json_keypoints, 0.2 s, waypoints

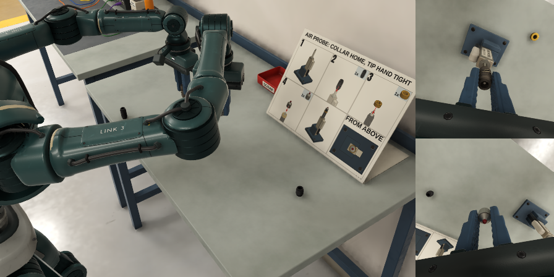R 520 -230 258, 0 0 -100, -57 82 0, 18. L 577 -1 194, 0 0 -100, 0 100 0, 18. Base. Camera -33 -880 850, 48 62 -62, 75 -66 -7
{"right": {"points": [520.0, -230.3, 377.9, 530.4, -245.5, 257.8, 508.8, -214.5, 257.9]}, "left": {"points": [577.5, -1.6, 314.5, 577.3, 17.6, 194.5, 577.3, -20.6, 194.4]}, "base": [0.0, 0.0, 0.000]}

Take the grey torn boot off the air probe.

{"right": {"points": [519.5, -230.0, 378.0, 525.7, -238.2, 258.0, 514.0, -221.5, 258.0]}, "left": {"points": [577.4, -1.5, 319.5, 577.3, 8.6, 199.5, 577.3, -11.4, 199.5]}}
